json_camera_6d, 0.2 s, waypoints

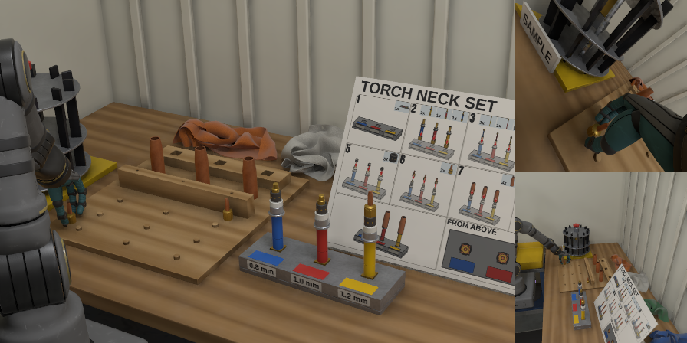R -347 79 1590, 5 89 45, 27 -44 86, 30, tips 12 18 105, 18 61 106, 4 61 105. Base. Camera 792, -5 -89 -45
{"arm": {"position": [-0.347, 0.079, 1.590], "rotation": [-0.962, -0.075, 0.262, 0.267, -0.443, 0.856], "gripper": 0.030, "thumb": [0.012, 0.018, 0.105], "index": [0.018, 0.061, 0.106], "middle": [0.004, 0.061, 0.105]}, "base": [0.000, 0.000, 0.000]}

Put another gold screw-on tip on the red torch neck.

{"arm": {"position": [-0.347, 0.082, 1.591], "rotation": [-0.963, -0.075, 0.260, 0.266, -0.444, 0.855], "gripper": 0.029, "thumb": [0.013, 0.018, 0.105], "index": [0.018, 0.061, 0.106], "middle": [0.004, 0.060, 0.105]}, "base": [0.000, 0.000, 0.000]}
